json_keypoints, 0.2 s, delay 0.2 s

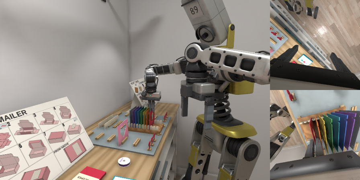R 281 -244 138, -9 -13 -99, 81 -59 0, 6. L 320 240 252, 0 0 -100, 0 100 0, 110. Base. Camera 639 680 441, -26 -95 -17, -96 27 -2
{"right": {"points": [292.4, -228.7, 256.7, 270.6, -236.3, 138.2, 292.0, -251.8, 138.2]}, "left": {"points": [319.6, 240.3, 372.0, 319.8, 305.2, 252.0, 319.8, 175.2, 252.1]}, "base": [0.0, 0.0, 0.000]}

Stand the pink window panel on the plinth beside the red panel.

{"right": {"points": [292.3, -228.4, 281.4, 269.8, -235.4, 162.9, 292.6, -252.0, 162.9]}}
